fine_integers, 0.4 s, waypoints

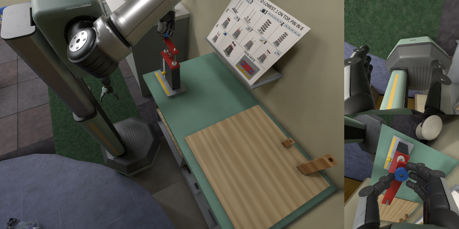R 433 91 1154, 2 0 -100, 89 46 2, 29, tips 0 -24 145, 23 18 145, 0 23 147, -23 16 146. L -21 364 470, -17 -12 -98, 96 -25 -13, 126, tips 0 76 145, 23 -74 147, 0 -74 147, -23 -74 147. Base. Camera 103 -677 1701, 23 46 -86, 91 -42 2
43266,9107,115446,16199,26720,248,2884,0,-2391,14547,2303,1758,14540,0,2263,14668,-2303,1601,14558,-2069,36430,47035,-24548,-19214,3286,12610,0,7572,14487,2303,-7405,14655,0,-7406,14654,-2303,-7407,14654,0,0,0

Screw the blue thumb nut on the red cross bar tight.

43351,9255,115478,16184,26714,261,3528,0,-2709,14540,2303,2229,14542,0,2733,14663,-2303,2016,14559,-2083,36456,47012,-24555,-19219,3298,12610,0,7575,14486,2303,-7408,14653,0,-7408,14653,-2303,-7408,14653,11,13,2
